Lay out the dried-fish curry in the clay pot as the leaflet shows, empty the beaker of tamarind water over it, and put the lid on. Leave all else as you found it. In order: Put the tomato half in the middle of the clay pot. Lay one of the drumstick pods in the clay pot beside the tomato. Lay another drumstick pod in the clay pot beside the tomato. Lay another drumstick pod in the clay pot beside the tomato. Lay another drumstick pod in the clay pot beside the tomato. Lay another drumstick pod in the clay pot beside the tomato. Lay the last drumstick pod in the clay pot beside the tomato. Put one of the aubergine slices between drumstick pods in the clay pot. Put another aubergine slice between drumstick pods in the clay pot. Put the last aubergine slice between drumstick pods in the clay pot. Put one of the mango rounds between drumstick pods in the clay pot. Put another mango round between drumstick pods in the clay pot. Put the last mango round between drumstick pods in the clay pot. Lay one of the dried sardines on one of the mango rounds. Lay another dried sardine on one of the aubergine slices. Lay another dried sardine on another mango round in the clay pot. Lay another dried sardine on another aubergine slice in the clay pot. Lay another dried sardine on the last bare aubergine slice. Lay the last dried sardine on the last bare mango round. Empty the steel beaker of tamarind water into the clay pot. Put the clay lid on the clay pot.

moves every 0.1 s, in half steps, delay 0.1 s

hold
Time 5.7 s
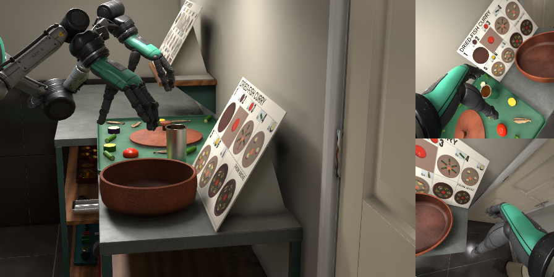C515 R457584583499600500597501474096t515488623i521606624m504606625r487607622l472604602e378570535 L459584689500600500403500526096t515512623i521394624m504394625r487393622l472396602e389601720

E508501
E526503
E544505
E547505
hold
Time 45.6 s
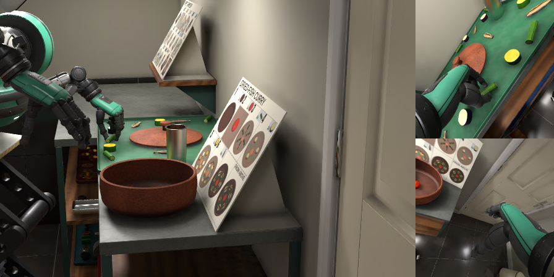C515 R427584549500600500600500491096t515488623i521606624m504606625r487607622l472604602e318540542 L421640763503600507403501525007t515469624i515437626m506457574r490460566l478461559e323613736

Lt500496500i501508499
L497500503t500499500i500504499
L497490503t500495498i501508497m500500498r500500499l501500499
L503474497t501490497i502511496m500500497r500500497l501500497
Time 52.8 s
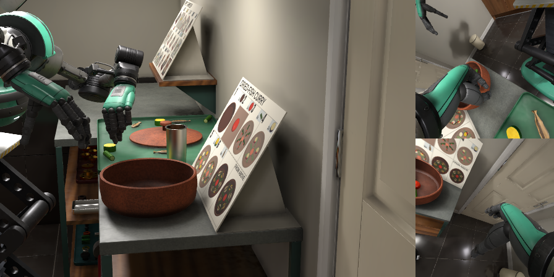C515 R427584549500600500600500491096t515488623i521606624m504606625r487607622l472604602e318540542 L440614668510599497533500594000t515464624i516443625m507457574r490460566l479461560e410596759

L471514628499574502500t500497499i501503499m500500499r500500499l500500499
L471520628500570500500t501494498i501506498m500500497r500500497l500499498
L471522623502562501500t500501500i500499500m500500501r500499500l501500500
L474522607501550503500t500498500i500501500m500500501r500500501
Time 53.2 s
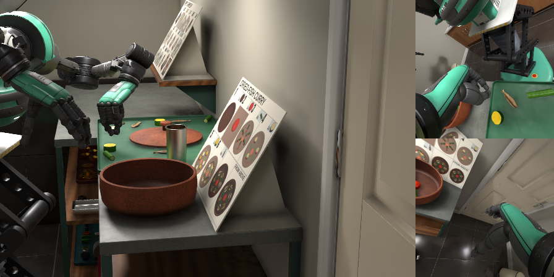C515 R427584549500600500600500491096t515488623i521606624m504606625r487607622l472604602e318540542 L434616692508599491574500567000t515460623i517448624m506457573r490460565l479461558e399589770

L480518584501536503500t500499500i499500500m500500499r500500499l500500499
L488514555501522503500t501495499i501505499m500500497r500500497
L494506525t500503501i500497501m500500501r500500501l500500501
L497502508t500502501r500500502
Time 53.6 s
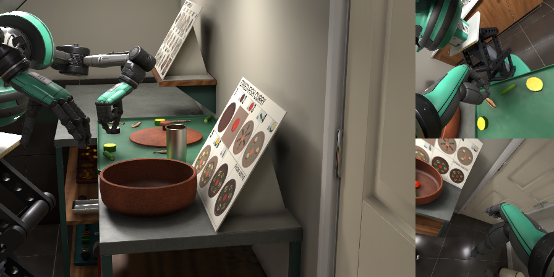C515 R427584549500600500600500491096t515488623i521606624m504606625r487607622l472604602e318540542 L430620710505599490590500544000t515460623i517447624m506457572r490460564l479461557e391581777

Li499497501
Lr500500501
hold
hold
L496516507
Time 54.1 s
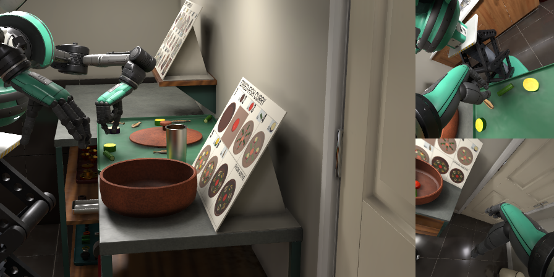C515 R427584549500600500600500491096t515488623i521606624m504606625r487607622l472604602e318540542 L429620711505599490590500544000t515462624i516444626m506457574r490460566l479461560e391580777

L490534516500498500500
L488550521
L489554520500498500500
L492552512
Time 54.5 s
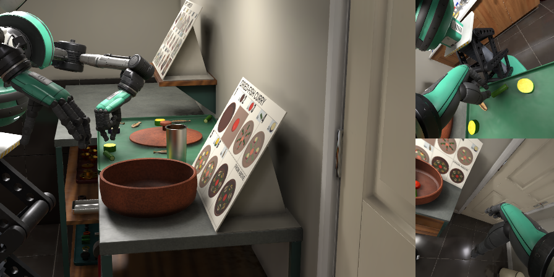C515 R427584549500600500600500491096t515488623i521606624m504606625r487607622l472604602e318540542 L428628714505599491590500544000t515462624i516444626m506457574r490460566l479461560e388578779

L496544505
L499532502
L500524500
L498512499
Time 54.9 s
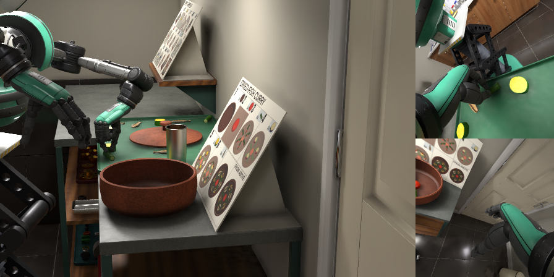C515 R427584549500600500600500491096t515488623i521606624m504606625r487607622l472604602e318540542 L427636715504599491589500545000t515462624i516444626m506457574r490460566l479461560e386579779

L501504498
L506500494
L515500488
L518500483
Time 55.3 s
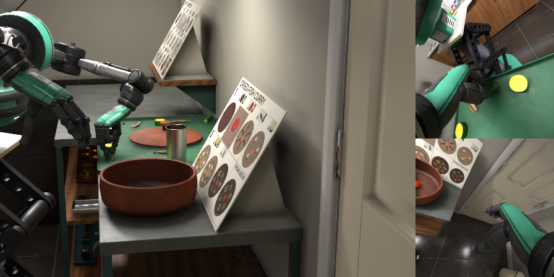C515 R427584549500600500600500491096t515488623i521606624m504606625r487607622l472604602e318540542 L428637714505599491589500545000t515462624i516444626m506457574r490460566l479461560e387580778

L518498485t500503500i500497500
L512488489t500509500i499491499
L505476498500502500500t500515500i499485499
L504460495t500511500i499489500
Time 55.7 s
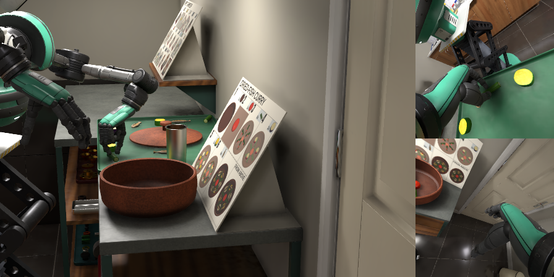C515 R427584549500600500600500491096t515488623i521606624m504606625r487607622l472604602e318540542 L431636712504599491589500545005t515468624i516439625m506457574r490460566l479461560e390585776

L506450489502502501500
L514448477506502502500t500501500
L518454472506500502500
L515472480504500501500
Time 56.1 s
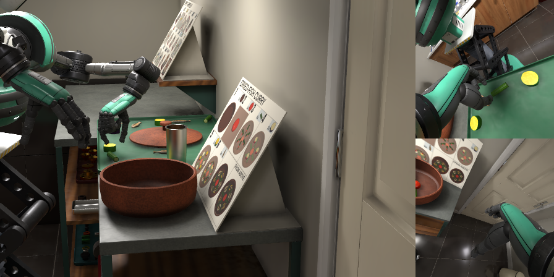C515 R427584549500600500600500491096t515488623i521606624m504606625r487607622l472604602e318540542 L433626709504600493590500543018t515476624i515430625m506457574r490460566l479461560e393586774

hold
hold
hold
hold
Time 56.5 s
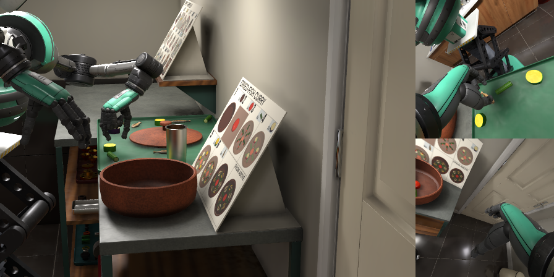C515 R427584549500600500600500491096t515488623i521606624m504606625r487607622l472604602e318540542 L434624707503600494590500543018t515476624i515430625m506457574r490460566l479461560e397588772

L501500498
hold
hold
hold
L492516510500498500500
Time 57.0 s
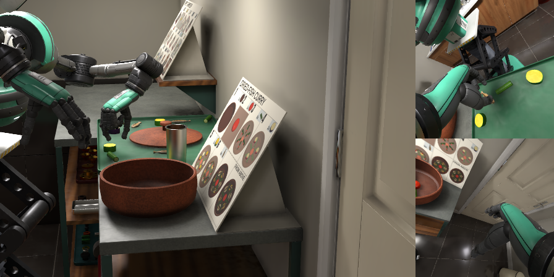C515 R427584549500600500600500491096t515488623i521606624m504606625r487607622l472604602e318540542 L434624707503600494590500543018t515476624i515430625m506457574r490460566l479461560e397589772

L486532516500496500500
L482546521500494500500
L485552520500492500500
L489552515
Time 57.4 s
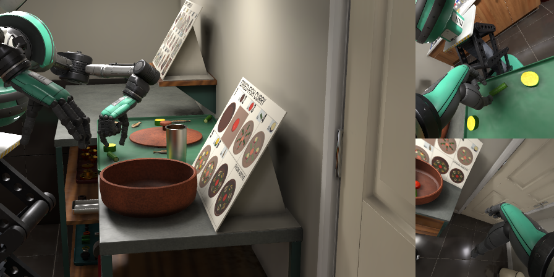C515 R427584549500600500600500491096t515488623i521606624m504606625r487607622l472604602e318540542 L432631710503600494589500546018t515476624i515430625m506457574r490460566l479461560e393587774

L493544508t500497500i500503500
L497534503t500494500i500505500
L500524500i500505500
L500514500t500495500i500505500
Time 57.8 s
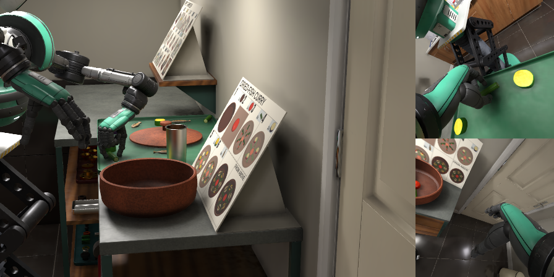C515 R427584549500600500600500491096t515488623i521606624m504606625r487607622l472604602e318540542 L430639712503600494588500548012t515472624i515434625m506457574r490460566l479461560e390586775

Lt500496500i500505500
Lt500496500i501506500
Lt500494500i501506500
Lt500495500i501507500
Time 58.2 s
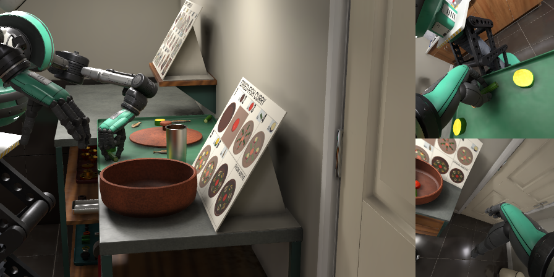C515 R427584549500600500600500491096t515488623i521606624m504606625r487607622l472604602e318540542 L430640712503600494588500548006t515468625i515437626m506457574r490460566l479461560e390587775

Li501508500
Lt500496499i501507498
L502500501t501491497i502510496m500500498r500500498l500499498
L502490501t501487495i502514494m500500497r500500497l501500497
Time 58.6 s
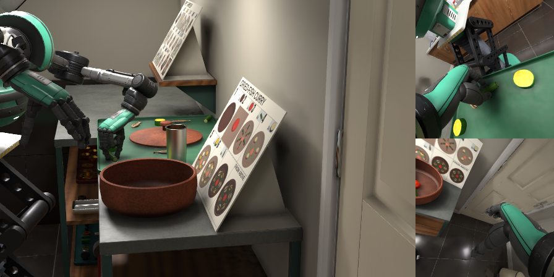C515 R427584549500600500600500491096t515488623i521606624m504606625r487607622l472604602e318540542 L430640712503600494588500548004t515467625i515439627m506457574r490460566l479461560e390587775

L503472497i502512495m500500497r500500497l501500497
L505456487500498500500m500500497r500500497l501499497
L508448469500494500500t501488496m500500497r500500497l501500498
L514448448500488500500m500500497r500500497l500500498
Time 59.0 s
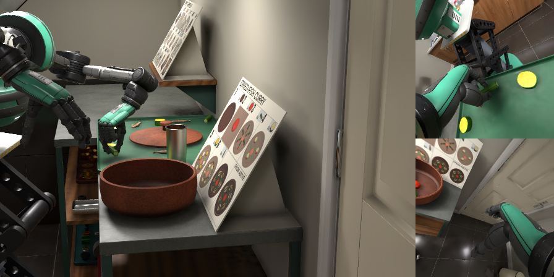C515 R427584550500600500600500491096t515488623i521606624m504606625r487607622l472604602e318540542 L431634710503600494587500549003t515466624i516440625m506456570r490460562l479460556e391586775

L519450424500482500500m500500497r500500497l500500498
L526452405500476500500
L529454390501470498500m500500497r500499497l500499498e569536441
L534458376501464498500
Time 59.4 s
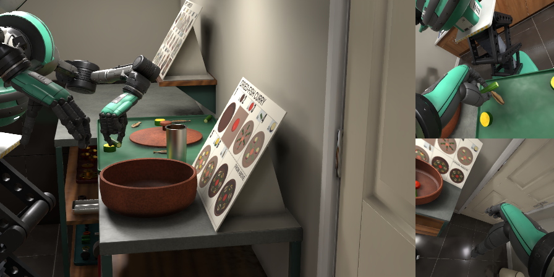C515 R427584550500600500600500491096t515488623i521606624m504606625r487607622l472604602e318540542 L435624694504600495580500560003t515466624i516440625m506456567r491460559l479460553e399593768

L535464366500462500500m500500497l500499498
L535472360498460499500m500499498r499499499
L536482358499458497500
L536490358499458497500
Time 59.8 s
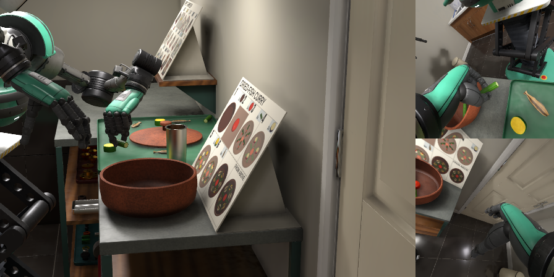C515 R427584549500600500600500491096t515488623i521606624m504606625r487607622l472604602e318540542 L442617667505600497561500579003t515466624i516440625m507455564r490459557l478459551e415599752

L536496362499462497500m500500499r500498499l500499500
L534502370497468497500
L529506390497476497500
L523508415499482497500
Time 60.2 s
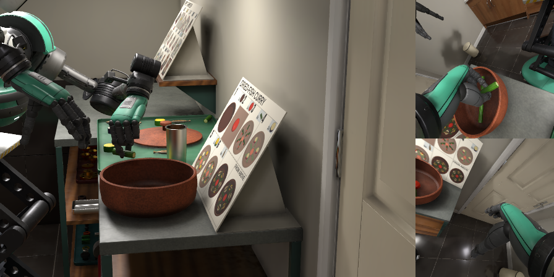C515 R427584549500600500600500491096t515488623i521606624m504606625r487607622l472604602e318540542 L450617639506600498540500592004t515466624i516440625m507455563r490457556l478458551e425601732

L516506446
L508504475498494499500
hold
hold
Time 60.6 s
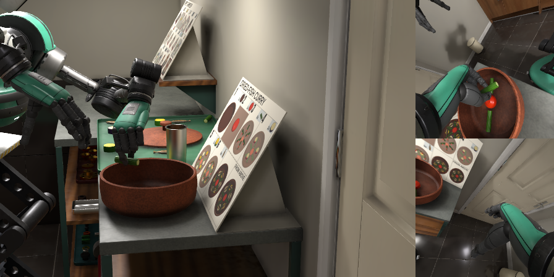C515 R427584549500600500600500491096t515488623i521606624m504606625r487607622l472604602e318540542 L452618630506600498534500594003t515466624i516440625m507455563r490457556l478458551e428600722

L499500502499500497500
hold
hold
hold
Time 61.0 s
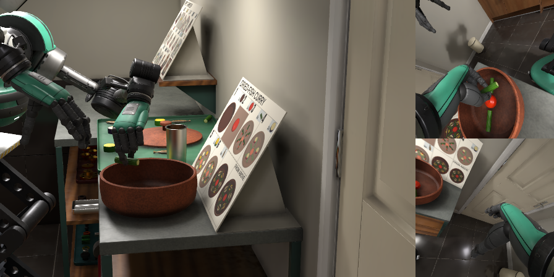C515 R427584549500600500600500491096t515488623i521606624m504606625r487607622l472604602e318540542 L452618630507600498534500594003t515466624i516440625m507455563r490457556l478458551e428601722

L499520504
L496544507
L490564509
L490568509
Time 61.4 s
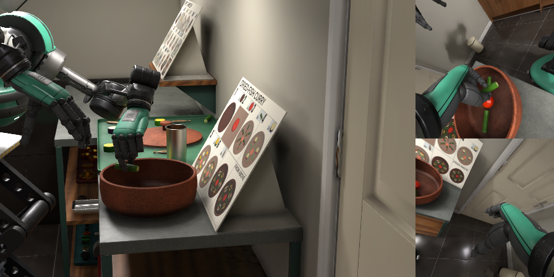C515 R427584549500600500600500491096t515488623i521606624m504606625r487607622l472604602e318540542 L452623631507600498534500594003t515466624i516440625m507455563r490457556l478458551e427602723

L494562504
L497552501
L499542502
L499530502499500502500t501491498i501509498
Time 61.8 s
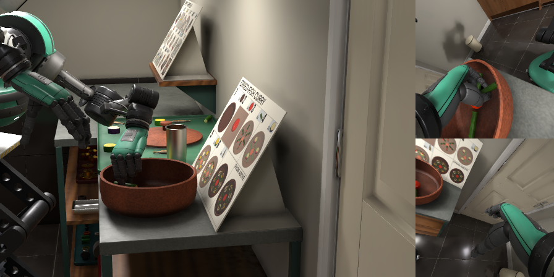C515 R427584549500600500600500491096t515488623i521606624m504606625r487607622l472604602e318540542 L451636632507600498534500594004t515466624i516440625m507455563r490457556l478458551e423607726

L500518500t500497499i500503499
L500508500t500501500i500499500
Lt500501500
L500502500t500501500i500498500
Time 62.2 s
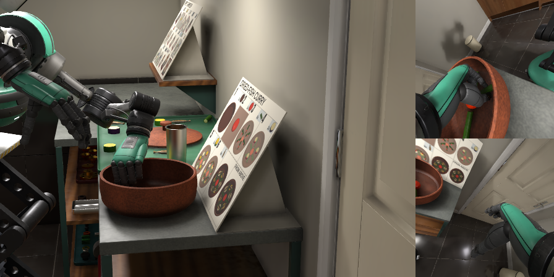C515 R427584549500600500600500491096t515488623i521606624m504606625r487607622l472604602e318540542 L451639632506600498534500594006t515468624i515439626m507455563r490457556l478458551e421608726

Lt500502500i500497500
Lt500504500i499495500
Lt500504500i499495500
Lt500505500i499495500
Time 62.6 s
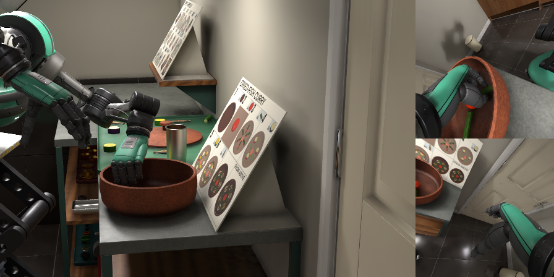C515 R427584549500600500600500491096t515488623i521606624m504606625r487607622l472604602e318540542 L451639632506600498534500594009t515470624i515437625m507455563r490457556l478458551e421608726

L500494500
L500484500
L500468500t500501500m500501502r500501502l500501501
L499454502t500499500i500501500m500501506r500503503l501502503
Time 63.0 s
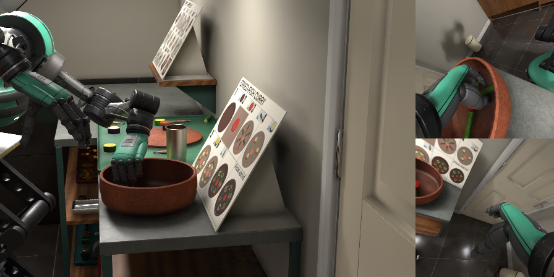C515 R427584549500600500600500491096t515488623i521606624m504606625r487607622l472604602e318540542 L451637632506600498534500594015t515474624i515433625m507455563r490457556l478458551e422608726

L502440507500496500500t500506500i500495500r500502506l501502506
L506428515502488501500t500511500i500489500m500500504r500500505l500500504
L512418532503478503500t500516500i500484500m500500502r500500503l500501502
L521414551502470507500t500518500i500483500m500500506r500500502l500500502
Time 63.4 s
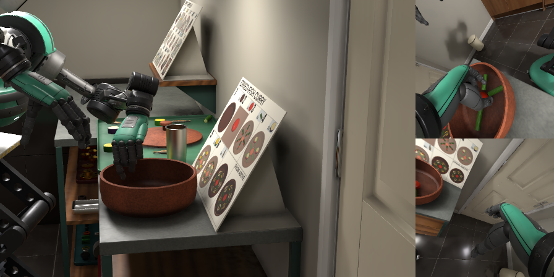C515 R427584549500600500600500491096t515488623i521606624m504606625r487607622l472604602e318540542 L451624634506600498529500596025t515481624i515425625m507456569r490459562l478460556e424605727

L532414574501460509500r500500502
L543416591501452509500r500500502
L554422601501446511500r500500502l500500501
L563430606500440513500
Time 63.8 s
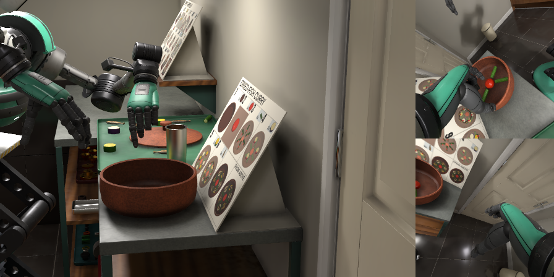C515 R427584549500600500600500491096t515488623i521606624m504606625r487607622l472604602e318540542 L458607649501600500500500600048t515496624i515411625m507456574r490459564l478460558e425599736

L574440605499436515500r500501501
L583446604497434514500l501500501
L592456603496432511500e486464546
L596464602494432511500l501501501
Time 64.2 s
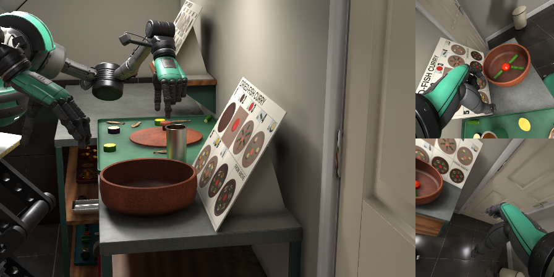C515 R427584549500600500600500491096t515488623i521606624m504606625r487607622l472604602e318540542 L473595671492600495456501590048t515497624i515411625m507456574r490460566l479460559e423593747

L601472602492432510500
L604478599492432510500
L604500592491432508500i500499500
L598530584492434506500
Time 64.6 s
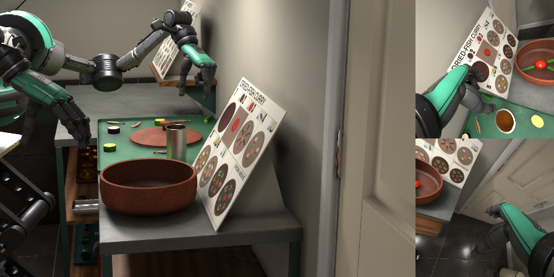C515 R427584549500600500600500491096t515488623i521606624m504606625r487607622l472604602e318539542 L493589691488598485419500559048t515497624i515411625m507456574r490460566l479461560e421587753

L582572570490436503500
L557608549491440501500
L532630530491448501500
L516630516492454499500
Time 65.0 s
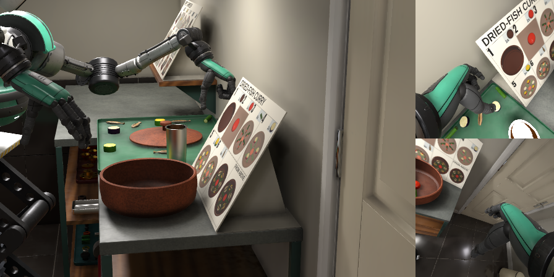C515 R427584549500600500600500491096t515488623i521606624m504606625r487607622l472604602e318539542 L508605704494596474402499520049t515497624i515410625m507456574r490460566l479461560e418590755

L506612506494464498500
L501588498496474499500
L499558497498486499500
L499528497
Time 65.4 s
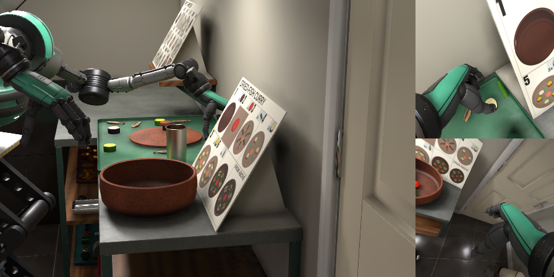C515 R427584549500600500600500491096t515488623i521606624m504606625r487607622l472604602e318539542 L510625706501595469400500497049t515497624i515410625m507456574r490460566l479461560e411599756

hold
hold
hold
hold
L503508484
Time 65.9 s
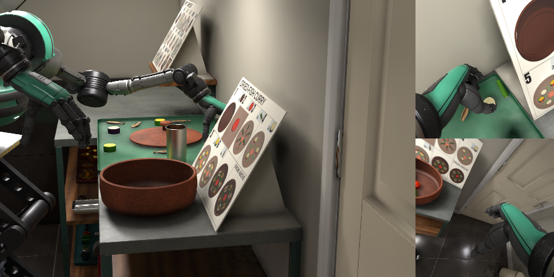C515 R427584549500600500600500491096t515488623i521606624m504606625r487607622l472604602e318539542 L510627705501595469400500496049t515497624i515410625m507456574r490460566l479461560e410600756

L507518467500498500500
L510528453
L510532453
L508538465
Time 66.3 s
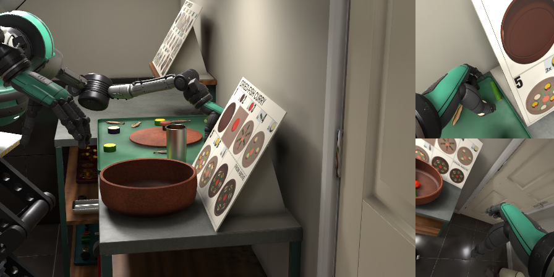C515 R427584549500600500600500491096t515488623i521606624m504606625r487607622l472604602e318539542 L511631699501595469400500495049t515497624i515410625m507456574r490460566l479461560e412602752

L504538482t500497500i500503500
L502534494t500495500i500505500
L500524500t500495500i500505500
L498514499t500495500i500505500
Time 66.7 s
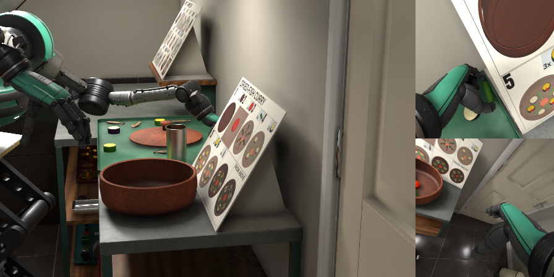C515 R427584549500600500600500491096t515488623i521606624m504606625r487607622l472604602e318539542 L512639695501595469400500495043t515493624i515414625m507456574r490460566l479461560e412605748

Lt500496500i500505500
L500500500t500496500i500505500
Lt500501500i500501500
Lt501496500i501504500m500500499l500500499
Lt501491500i501508500m500500497r500499498l500500498
Lt500487499i501511499r500500497l501500497
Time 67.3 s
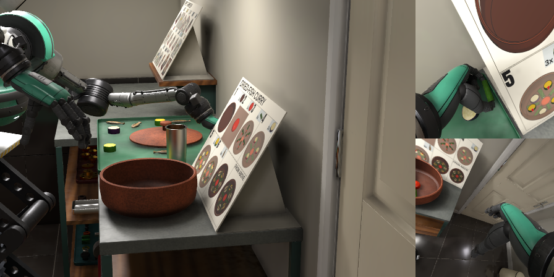C515 R427584549500600500600500491096t515488623i521606624m504606625r487607622l472604602e318539542 L512640695502595469400500495038t515490624i515418625m507456573r490460565l479461559e412605748

L500494500t500489499m500500497r500500497e502494507
L500484500t500488499i501512499m500500497r500500497l501500497
L496472507m500500497r500500497
L490464518t501488499i501512499m500500497r500500497l500500498
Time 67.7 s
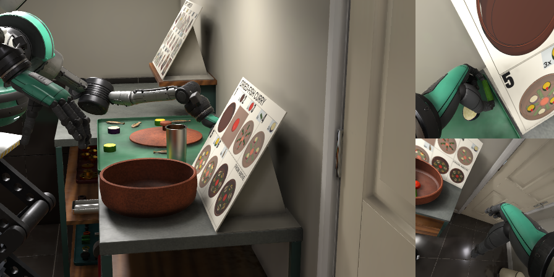C515 R427584549500600500600500491096t515488623i521606624m504606625r487607622l472604602e318540542 L512638695502595469400500495037t515489624i515419625m507456570r490460562l480461556e412604749

L480470535502496501500m500500497r500500497l500500498
L469484555506490502500
L456496574510482501500m500500497r500499498l500499498
L448500586514474503500
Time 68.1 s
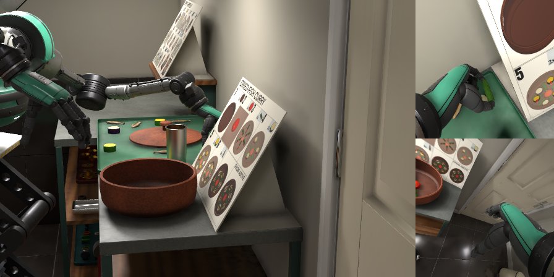C515 R427584549500600500600500491096t515488623i521606624m504606625r487607622l472604602e318540542 L507633704503596472400500490036t515489624i515419625m507456566r491460559l479461553e409602754

L443502593518468504500
L444500595519466506500m500499498r499499498l500499499
L446500591517468506500
L453500583513474505500
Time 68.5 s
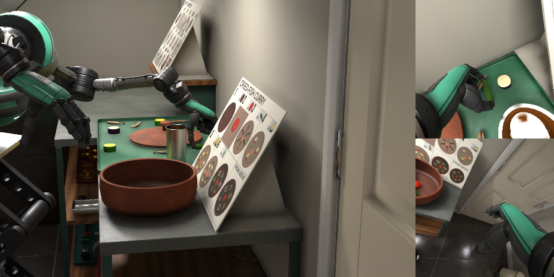C515 R427584549500600500600500491096t515488623i521606624m504606625r487607622l472604602e318540542 L496633722506599484405500469037t515489624i515419625m507456563r490459557l479460552e398598765

L461510565509482505500r500498499l500499499
L474522546507490504500e475474523
L485532526503494503500t500494500i500506500r500499500
L494530513t500501500i500501500r500501500l500501501
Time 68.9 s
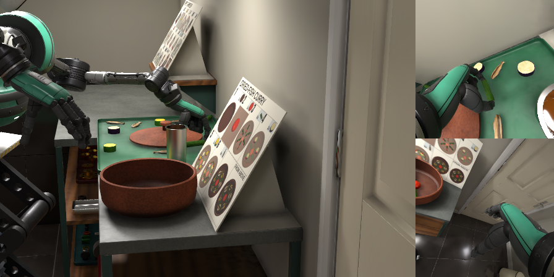C515 R427584549500600500600500491096t515488623i521606624m504606625r487607622l472604602e318540542 L489636735505599490409500458037t515489624i515419625m507455563r490457556l478458551e391592772

L497524503i500499500
Lt500501500i500498500r500501500
L500498500t500502500i500498500
L500486500t500503500i500497500
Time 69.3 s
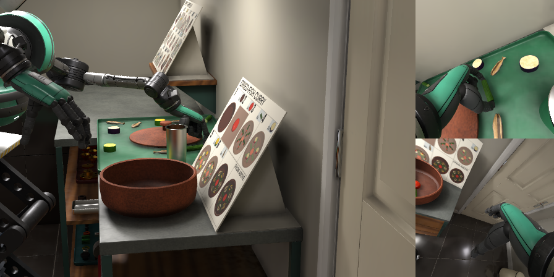C515 R427584549500600500600500491096t515488623i521606624m504606625r487607622l472604602e318539542 L489640735505599490409500457040t515491624i515417625m507455563r490459556l478459552e390592773

L500474500502504501500t500499500i500506500m500501512r500501510l501502508
L500464500502508501500t500499500i500512500
L500466500506516502500t500499500i500512500
L499476497509526503500t500497500i500501500
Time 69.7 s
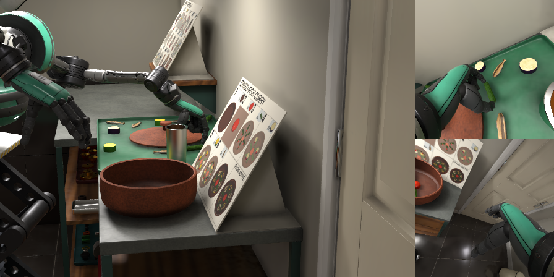C515 R427584549500600500600500491096t515488623i521606624m504606625r487607622l472604602e318539542 L489634736504600491408500461036t515491624i515424626m507457573r490460565l479462559e390590774

L499486497513538505500t501491499i501503499m500500499r500500499l500499499
L499488497514546503500t500496500i500504500m499500500r500501500l500499500
L499486497516552501500t500493500r500500501
L497486497519556500500t500491500r500500501
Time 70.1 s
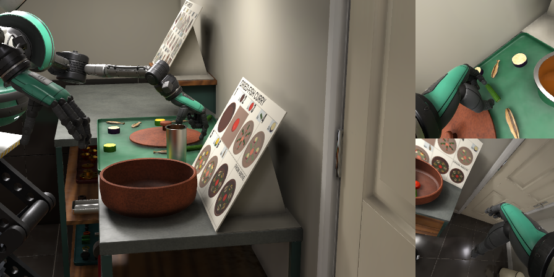C515 R427584549500600500600500491096t515488623i521606624m504606625r487607622l472604602e318539542 L488631735500600500401500487028t515485624i515429625m506456574r490460566l478461559e390587775

L498488495520560498500t500495500i500503499
L498488495520562496500t500499500i500501500
L497486497521564494500t500497500
L494486498520564492500t500497500i500503500r500500499
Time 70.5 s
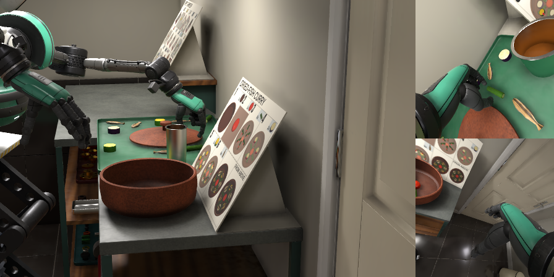C515 R427584549500600500600500491096t515488623i521606624m504606625r487607622l472604602e318539542 L488628735506598516406500535021t515479624i515430625m506457574r490460566l478460559e389581778

L494488500518564489500t500499500i500501500
L492490499517564487500t500499500i500502500
L494488500516562484500t500499500i500499500
L494486500514560484500
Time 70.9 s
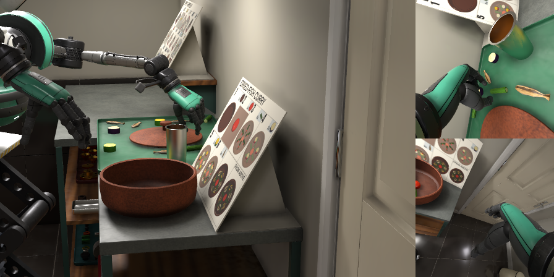C515 R427584549500600500600500491096t515488623i521606624m504606625r487607622l472604602e318539542 L487626735521595523426500568019t515477624i515431626m506457574r490460566l478460559e387576780

L494486500511554485500r500500501
L495488502506546487500
L497492501503530491500
L499496502502514494500
